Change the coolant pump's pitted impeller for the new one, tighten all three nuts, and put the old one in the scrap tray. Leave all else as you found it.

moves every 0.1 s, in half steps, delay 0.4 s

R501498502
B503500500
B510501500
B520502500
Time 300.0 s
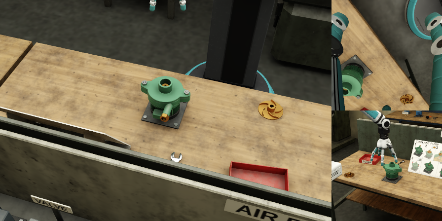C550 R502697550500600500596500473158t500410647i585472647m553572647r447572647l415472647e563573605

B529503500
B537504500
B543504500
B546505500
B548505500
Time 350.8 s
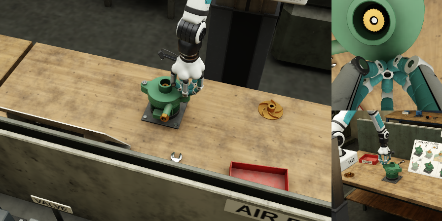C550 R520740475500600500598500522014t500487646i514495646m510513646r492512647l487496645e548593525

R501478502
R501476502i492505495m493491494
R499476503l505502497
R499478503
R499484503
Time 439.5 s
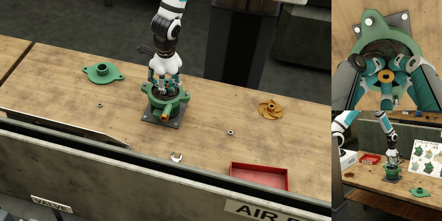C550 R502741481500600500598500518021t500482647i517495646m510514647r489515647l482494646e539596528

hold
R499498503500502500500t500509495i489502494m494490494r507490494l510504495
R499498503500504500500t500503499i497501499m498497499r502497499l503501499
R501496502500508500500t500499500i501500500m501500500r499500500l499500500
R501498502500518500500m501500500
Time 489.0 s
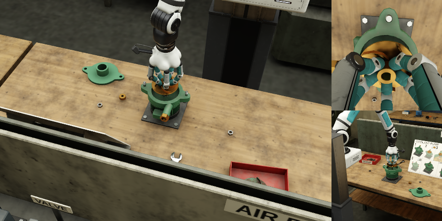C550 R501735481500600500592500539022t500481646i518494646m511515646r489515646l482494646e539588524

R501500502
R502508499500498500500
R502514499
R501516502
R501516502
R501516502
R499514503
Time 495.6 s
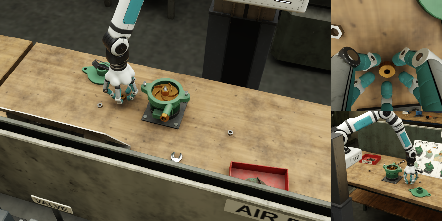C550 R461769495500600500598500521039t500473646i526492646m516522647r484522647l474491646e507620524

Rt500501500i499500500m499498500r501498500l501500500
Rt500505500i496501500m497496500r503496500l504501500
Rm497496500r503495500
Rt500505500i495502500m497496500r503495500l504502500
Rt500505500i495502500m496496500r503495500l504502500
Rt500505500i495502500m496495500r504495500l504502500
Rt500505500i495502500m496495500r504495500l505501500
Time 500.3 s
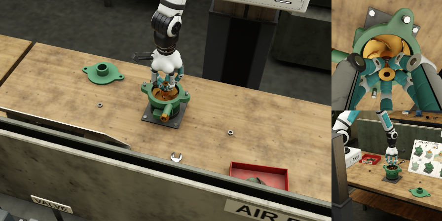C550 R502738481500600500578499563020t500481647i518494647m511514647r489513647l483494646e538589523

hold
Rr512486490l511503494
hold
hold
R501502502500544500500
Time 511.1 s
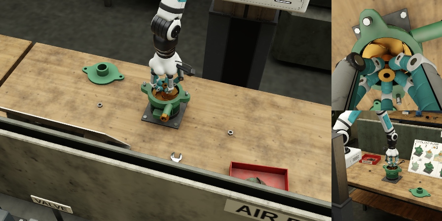C550 R502741481500600500400500508021t500481646i518494646m511515646r490514647l483495647e536591521

R503498501498606501500
R502498499500606500500
R500498500500608500500
R501498502500608500500
R501498502500592500500
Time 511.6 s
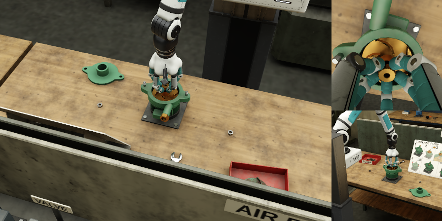C550 R502741481500600500452500588021t500481646i518495646m510515646r490514647l483495647e537591521

R501498502500552500500
R501498502500518500500
hold
hold
R501498502498496501500t500507496i491503495m495492495r506490494l511502494
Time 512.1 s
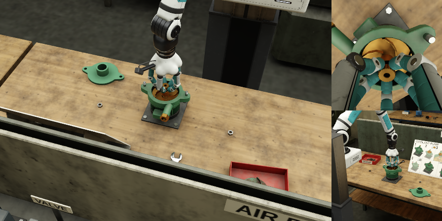C550 R502741481500600500545499590021t500481646i518494646m511515646r490514647l483495647e536591521

R501498502498494501500t500502499i498501499m499498499r501498499l503501499
R501498502500492500500t500499500i501500500m500501500r500501500l499500500
R500498500500482500500r500501500
R501498502500448500500m500501500r500501500
R499498503500414500500t500499500i500499500m501500500r500501500l499500500
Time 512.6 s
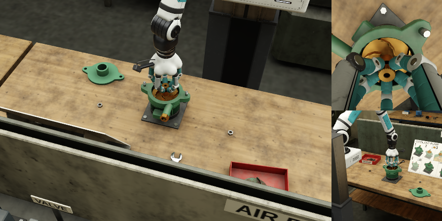C550 R502741481500600500551500586021t500481646i518494646m511515646r490514647l483494647e536591521

R499500503500398500500t500496499i503498499m503502499r498503499l496499499
R501500502500394500500t500494499i505498499m504504499r496505499l493498499
R501498502500392500500t500496500i504499500m503503500l495498500
R501498502500394500500
R501498502500394500500
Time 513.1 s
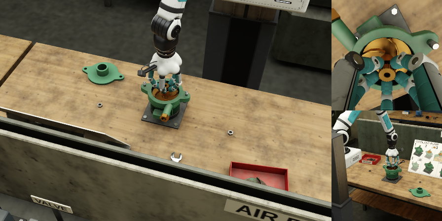C550 R502740481500600500515500599025t500479647i520494647m511517647r488516647l481494647e536591521

R501498502500394500500
R499498503500394500500
R499498503499394498500
R501498502499394498500
R501498502500394500500r501499500
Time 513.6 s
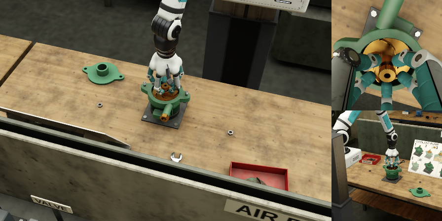C550 R502741481500600501425499566036t500474646i524493646m515520646r485521646l476492647e537591521

R501498502500394500500
R500500500500394500500
R500500500500394500500
R501498502500394500500
R501498502500394500500
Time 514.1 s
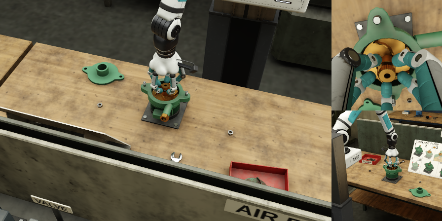C550 R502740481500600500404500473036t500474646i524493646m515520646r485521647l475492647e537591521

R499498503500394500500
R499498503500394500500
R501498502500394500500
R501498502500394500500
R501498502500394500500
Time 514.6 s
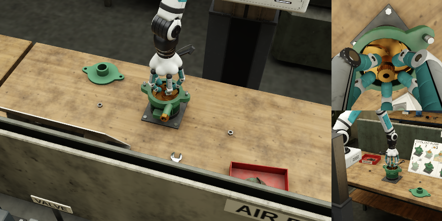C550 R502741481500600500471500404035t500474646i524493646m515520646r485520646l475492647e536591521

R501498502500394500500
R501498502500394500500
R501498502500394500500
R499500503500394500500
R499500503500394500500
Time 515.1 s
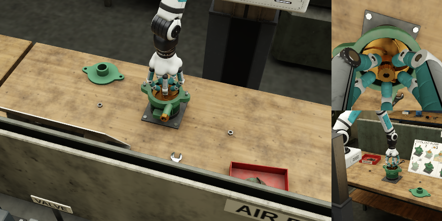C550 R502740481500600500564500424035t500474646i524493646m515520646r485520646l475492647e536591521

R501498502500394500500
R501498502499394498500
R501498502499422498500
R499498503500464500500
hold
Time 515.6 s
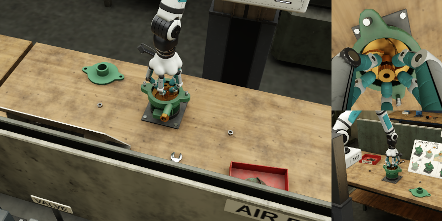C550 R502741481500600500599500513035t500474646i524493646m515520646r485520646l475492647e536591521

hold
hold
R501500502498504501500t500503500i497501500m498498500r502497500l504501500
Rt500505500i496501500m497497500r503496500l505502500
R501498502500504500500i495501500m497496500r503496500l505502500
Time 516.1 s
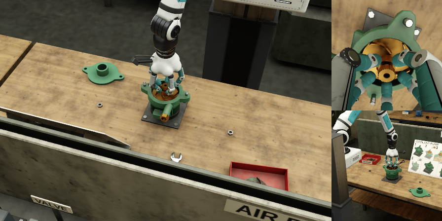C550 R502740481500600501577499564035t500474646i524493646m515520646r485520646l475492647e536591521

R501498502500506500500t500505500i495501500m497496500r503496500l505502500
R501498502500508500500t500505500i495501500m497496500r503496500l505502500
R501498502500514500500t500503500i495502500m497496500r503496500l506502500
R501498502500548500500t500502499i496501498m498497498r502497498l504501498
R501500502500586500500t500506496i491503494m494492494r505492494l510503494
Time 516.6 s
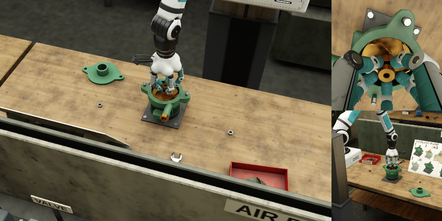C550 R502741481500600500579500561026t500479646i520494647m512517647r488517647l480493647e536591521

R501500502500604500500t500511494i485505491m491488491r508487491l515504490
R501498502500606500500t500511494i485506491m491488492r508487491l516504491
R501498502500606500500m491489492l515504491
R501498502500606500500r508488492
R501498502500606500500
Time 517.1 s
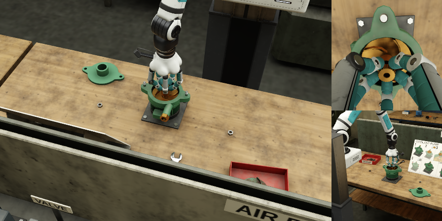C550 R502741481500600500598500519021t500481646i518493647m511515646r490515646l482495647e536591521

R501498502500606500500
R501498502500606500500
R501498502500606500500
R501498502500606500500
R501498502500608500500
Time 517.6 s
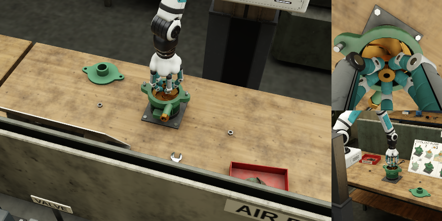C550 R502741480500600500569500428021t500481646i518494646m511514646r490514646l483494646e536591521

R503498501500608500500
R504498503500606500500
R503498501498606501500
R503498501498606501500
R503498501500606500500
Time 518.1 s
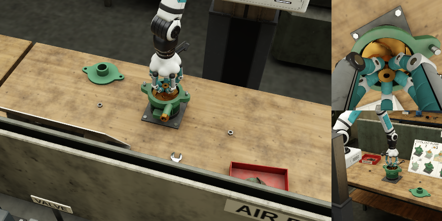C550 R502741481500600500477500403021t500481646i518494646m511514646r490514646l483494646e536591521

R503498501500606500500
R503496501500606500500
R503496501500606500500
R501498502498606501500
R503498501498606501500
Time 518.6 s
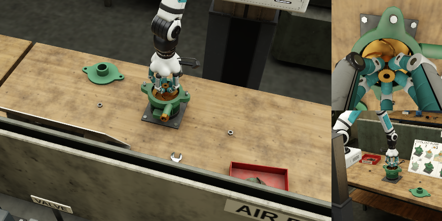C550 R502741481500600500406500467021t500481646i517494646m510515646r489515646l482495646e536591521

R503496501500606500500
R501498502500606500500
R501498502500606500500
R501498502498606501500
R501498502498606501500i487506492r508486492l515503492
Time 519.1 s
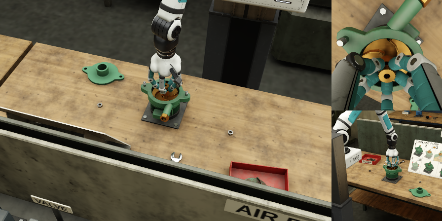C550 R502741481500600500421500561021t500482646i518494646m511515646r490515646l483495646e536591521

R501496502500606500500
R501496502500606500500
R501496502500580500500
R501496502500536500500
R501496502500508500500
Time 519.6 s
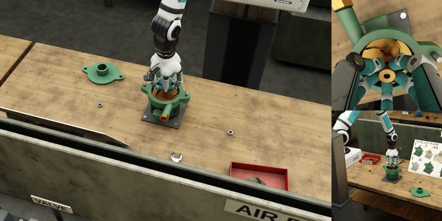C550 R502741481500600500508500600021t500482646i518494646m511515646r490515646l483494646e536591521

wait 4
Ri486505492r509488492l514505492
R501494502
hold
hold
R501494502500498500500t500507497i490503495m494491495r506491495l510503495
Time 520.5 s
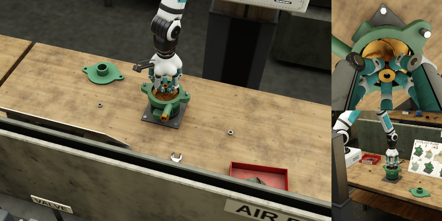C550 R502741481500600500551500586021t500482646i518495646m511515646r489514646l483494646e536591521

R502494504500496500500t500502499i497501499m498497499r502497499l503501499
R501494502500492500500t500499500i501500500m500501500r500501500l499500500
R501496502500482500500
R501496502500448500500t500500499i500500499m501501499r500501499
R501498502500412500500t500499499i500500499r500501499l499500499
R501498502500396500500t500497500i503499500m502502500r498503500l497499500
R499500503500394500500t500496500i504498500m503503500r497503500l496499500
R499500503499394498500m502502500r498503500l496499500
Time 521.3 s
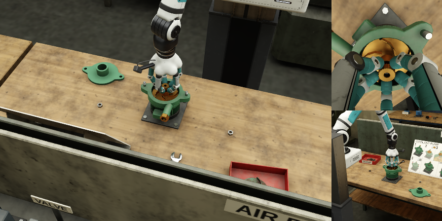C550 R502741481500600501545499590024t500480647i520494647m511517647r488516647l481494647e536591521

R501498502499394498500r498502500l497499500
R501498502498394501500m501501500
R501498502498394501500r499501500
R501498502500394500500
R501498502500394500500
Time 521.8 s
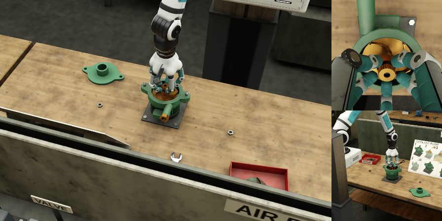C550 R502741481500600501456500590032t500476646i523493646m514519646r486519646l478493646e536591521

R501500502500394500500t500499501m500500501
R501500502500394500500
R499498503500394500500
R499498503500394500500
R501498502500394500500
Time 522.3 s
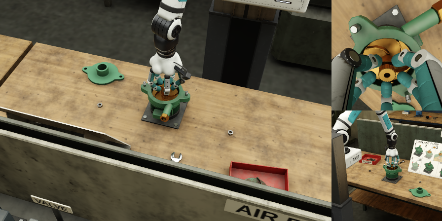C550 R502740481500600500401500512034t500475646i524492646m515520646r485520646l476492646e537591521

R500498500500394500500
R500498500500394500500
R499498503500394500500
R501498502500394500500
R501498502500394500500
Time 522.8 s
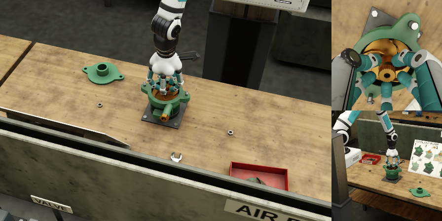C550 R502741481500600500436500423035t500474647i524492646m515520647r485520646l476492646e536591521

R501498502500394500500
R499498503500394500500
R499498503500394500500
R501500502500394500500
R501500502498394501500
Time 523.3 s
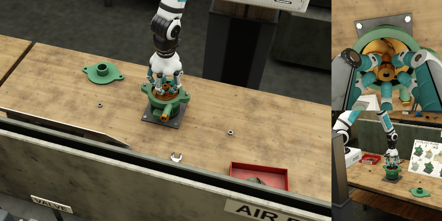C550 R502741481500600500530500405035t500474647i524492646m515520647r485520646l476492646e536591521

R501498502498394501500
R501496502500394500500
R501498502500394500500
R501498502500394500500
R501498502500422500500
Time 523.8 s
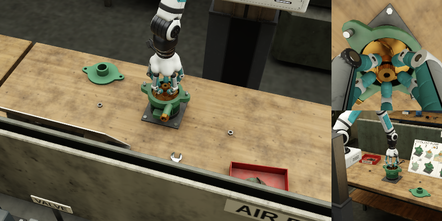C550 R502741481500600500596500473035t500474647i524492646m515520647r485520646l476492646e536591521

R500498500500466500500
R499498503500492500500
hold
Rt500501500m499499500
R501500502498502501500t500505500i497501500m497496500r502498500l503501500
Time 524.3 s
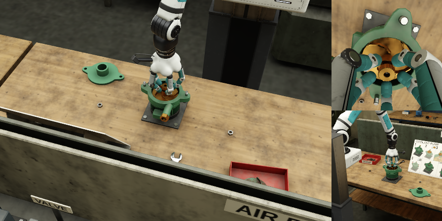C550 R502740481500600500580500560035t500474647i524492646m515520647r485520646l476492646e536591521

R501500502498504501500t500506500i496501500m497495500r503497500l504501500
R501498502500506500500t500506499i496501500m497495499r503497500l505501500
R501498502t500506499i496501500m496495499r503496500l505502500
R501498502500506500500t500501500i496501500m499499500r503496500l505502500
R501498502500508500500i496501500r503496500l505502500
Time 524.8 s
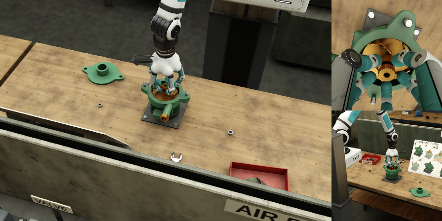C550 R502741481500600500578500563032t500476647i524493646m514519647r485520646l476492647e536591521

R501498502500534500500t500502499i499500499m498498498r501499499l502501499
R501500502500574500500t500507497i494502497m494493496r503494497l507502496
R501500502500598500500t500511494i488505493m491488492r506489493l513503492
R501500502500604500500t500513494i485506492m489486491r508487492l516504491
R501498502500606500500t500512494i486506492
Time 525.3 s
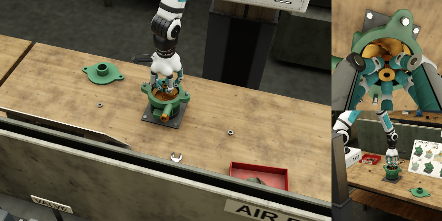C550 R502740481500600500581500559024t500480647i519494647m512516648r489516647l482494648e536591521

R501498502500608500500
R501498502500606500500m491486491
R501498502500606500500
R501498502500606500500
R502498504500606500500
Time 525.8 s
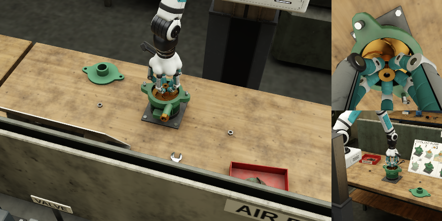C550 R502741481500600500598500478021t500482647i518494646m511515647r490515646l483495646e536591521

R502498504500606500500
R502498504500606500500
R502498504500606500500
R504498503500606500500
R504498503500608500500
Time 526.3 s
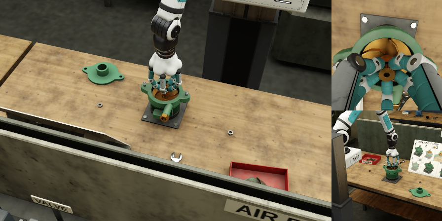C550 R502741481500600500534500406021t500482647i518494646m511515647r490515646l483495646e536591521

R501498502500608500500
R501498502500606500500m491486492r507487492l515502492
R501498502500606500500
R501498502500606500500
R501498502498606501500
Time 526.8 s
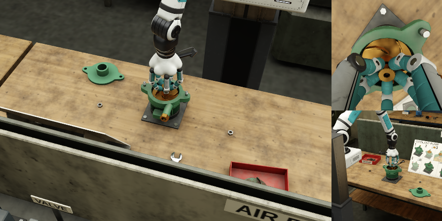C550 R502741481500600500439500420021t500482647i517494646m511515647r490515646l483495646e536591521

R501498502498606501500
R501498502500606500500
R501498502500606500500
R501500502500606500500
R501500502500606500500
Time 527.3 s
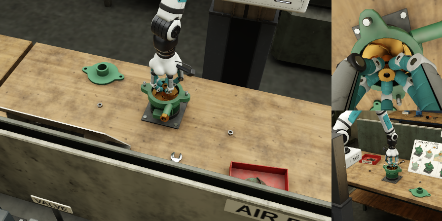C550 R502741481500600500400500508021t500482647i518494646m511515647r490515646l483494646e536591521

R501500502500606500500
R501500502500606500500
R501498502500606500500
R501498502500606500500
R501500502500594500500
